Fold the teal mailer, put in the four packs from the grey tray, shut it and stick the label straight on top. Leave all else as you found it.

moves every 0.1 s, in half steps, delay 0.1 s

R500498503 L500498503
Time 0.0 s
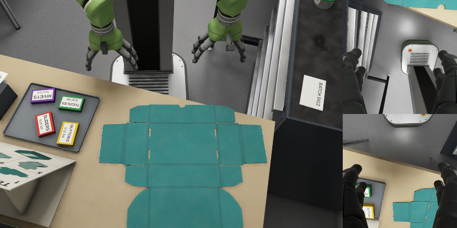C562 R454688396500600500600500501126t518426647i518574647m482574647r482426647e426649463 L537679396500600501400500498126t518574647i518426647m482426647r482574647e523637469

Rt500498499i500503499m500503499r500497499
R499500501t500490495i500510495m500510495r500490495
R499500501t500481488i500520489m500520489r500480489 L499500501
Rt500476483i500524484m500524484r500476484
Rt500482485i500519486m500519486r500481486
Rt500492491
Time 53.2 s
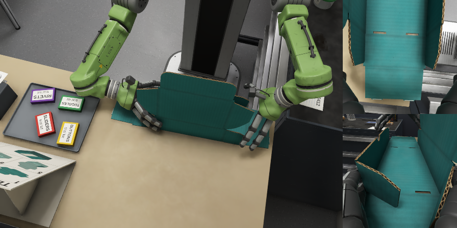C562 R495705367595526482483495402126t519435649i518584640m482582642r482431648e470657439 L558703354459591508518500598126t519601627i518397628m482399630r482603628e588647426

hold
hold
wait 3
L499500499
hold
hold
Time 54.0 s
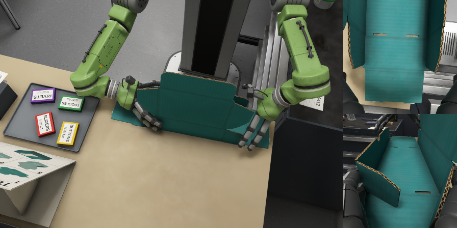C562 R495705367595526482483495402126t519435649i518584640m482582642r482431648e470657439 L558703354459591507519501598126t519601627i518397628m482399630r482603628e588647426

hold
Ri500506497m500468510r500522505
Ri500510494
Ri500511493
Rt499512502i500505497
Ri500498501
Ri500494503m500480508r500515504
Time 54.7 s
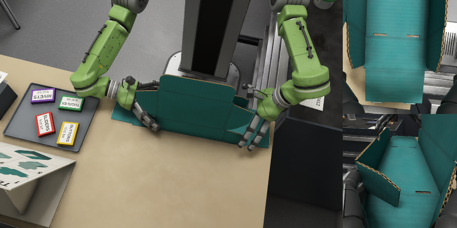C562 R495705367595526482483495402126t519435649i518594634m482584641r482431648e470657439 L558703354459591507519501598126t519601627i518397628m482399630r482603628e587647426

hold
hold
hold
Rt500495499i500503498
Rt500494499i500505497m500487506
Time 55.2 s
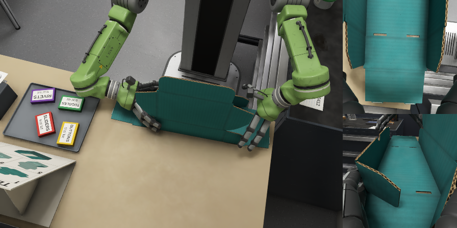C562 R495705367595526483483495402126t519436649i518589637m482585640r482431648e470657439 L558703354459591507519501598126t519601627i518397628m482399630r482603628e588647426

hold
Rt500499500i500501500
Ri500498501r500512503
Rt500502500
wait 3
L501498493501502501500
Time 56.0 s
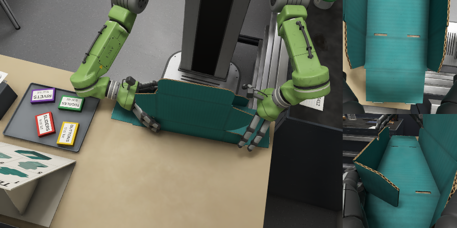C562 R495705367595526483483495402126t519432648i518591636m482585640r482430648e470657439 L558703354459591507519501598126t519601627i518397628m482399630r482603628e588647426

L503498486501504501500
L503500489
hold
hold
hold
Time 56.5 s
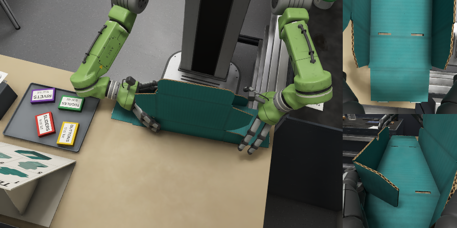C562 R495705367595526483483495402126t519432648i518591636m482585640r482430648e470657439 L558703352459591509520500598126t519601627i518397628m482399630r482603628e588647423

hold
hold
hold
L500500503
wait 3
Lt500492509i500510508m500508507r500490508
Lt500480515i500514510m500513509r500486510
Lt500481513i500515510m500515510r500485510
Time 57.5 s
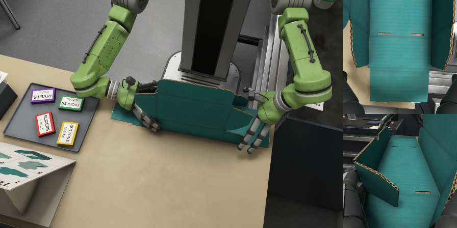C562 R495705367595526483483495402126t519432648i518591636m482585640r482430648e470657439 L558703352459591509520500598126t519597632i518402632m482402633r482598632e588647423

Lt500483510i500516509m500516509r500484509
Lt500482509i500516508m500516508r500484508
Li500516507m500516507r500484507
Lt500488505i500517506m500517506r500483506
Lt500494502i500517505m500517505r500483505
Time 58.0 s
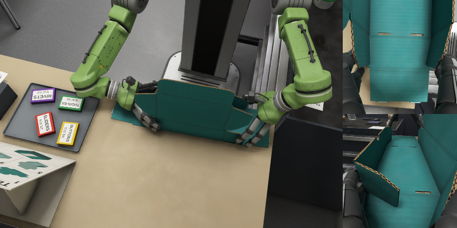C562 R495705367595526483483495402126t519432648i518591636m482585640r482430648e470657439 L558703352459591509520500598126t519569649i518426645m482427646r482573645e588647423

Lt500499500i500517504m500517504r500483504
Lt499503498i500517503m500514502r500485502
Lt499502498i500517503m500510501r500489501
Lt499498500i500517502m500507500r500491500
Lt500490502i500517501m500506499r500492499
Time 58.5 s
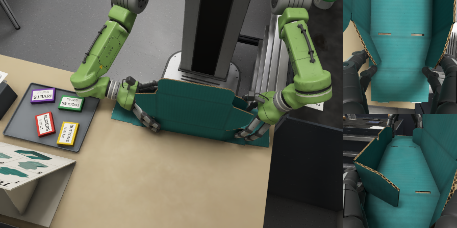C562 R495705367595526483483495402126t519432648i518591636m482585640r482430648e470657439 L558703352459591508520500598108t518569647i518446650m482449650r482551650e588647423

Lt501497499i500508500m500506499r500493499
Lt501485502i500508499m500506499r500494499
Lt501478503i500505499m500506499r500494499
Lt501471502m500505498r500495498
Lt500470500i500505499m500505498r500495498
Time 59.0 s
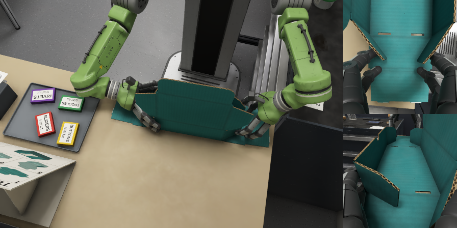C562 R495705367595526483483495401126t519432648i518591636m482585640r482430648e470657439 L558704352459591509520500598081t519551650i518454650m482458649r482540648e588647423

Lt500476497i500505498m500505498
Lt499486496
hold
hold
hold
Lt501516499i500507499
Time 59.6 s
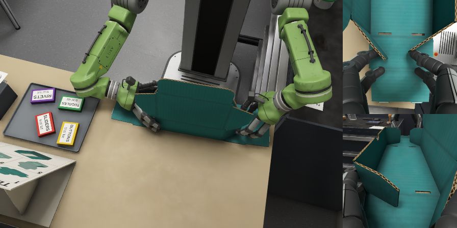C562 R495705367595526483484495401126t519432648i518591636m482585640r482430648e470657439 L558703352459591509520500598051t518524647i518457648m482464647r482536647e588647423

Lt501518499i500509498
Lt501518499
Lt501517497i500506499
Lt500509499
Lt500501500
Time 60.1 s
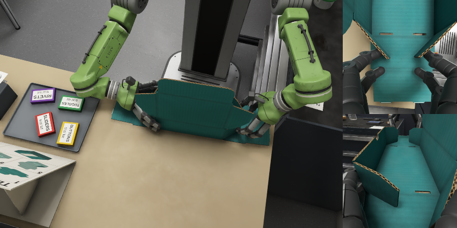C562 R495705367595526483484495401126t519432648i518591636m482585641r482430648e469657439 L558703352459591509520500598071t519549645i518463646m482464647r482536647e588647423

Lt500498501
Lt500499500
Lt500501500
hold
hold
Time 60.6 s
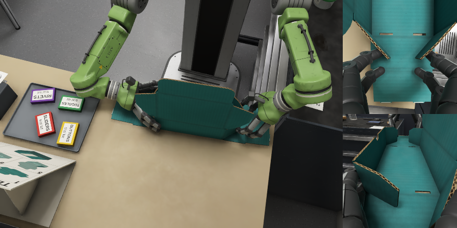C562 R495705367595526483484495401126t519432648i518591636m482585641r482430648e469657439 L558703352459591509520500598071t519550645i518463647m482464647r482536647e588647423

Lt500492501
Lt499479501
Lt499478501
Lt499478499
Lt499482498
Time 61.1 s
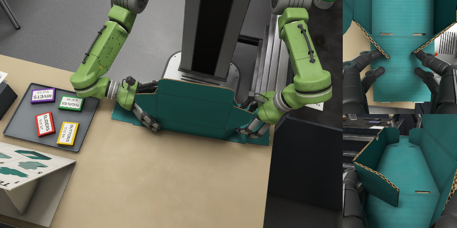C562 R495705367595526483484495401126t519432648i518591636m482585641r482430648e469657439 L558703352459591509520500598052t518531647i518463647m482464647r482536647e588647423

Lt500492499
Lt500508501
Lt502522501
hold
hold
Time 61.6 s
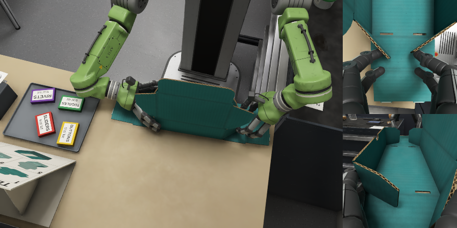C562 R495705367595526483484495401126t519432648i518591636m482585641r482429648e469657439 L558703352459591509520500598056t519535647i518464646m482464647r482536647e588647423

hold
hold
hold
Lt499491501
Lt498489501
Lt498492500
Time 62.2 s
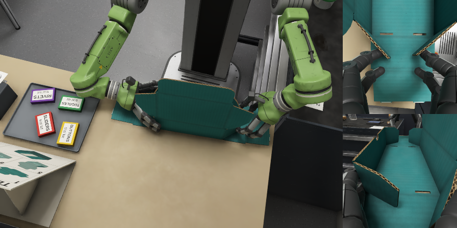C562 R495705367595526483484495401126t519432648i518591636m482585641r482429648e469657439 L558703352459591509520500598060t519540647i518464646m482464647r482536647e588647423

Lt499499500
Lt500502500i501503500
Li501502500
hold
hold
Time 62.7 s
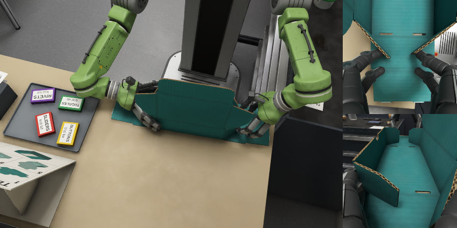C562 R495705367595526483484495401126t519432648i518591636m482585641r482429648e469657439 L558703352459591509520500598055t517535647i518464647m482464647r482536647e588647423

hold
L482498510
L465496516499498499500
L456494519
L455494517500498500500
L461496515
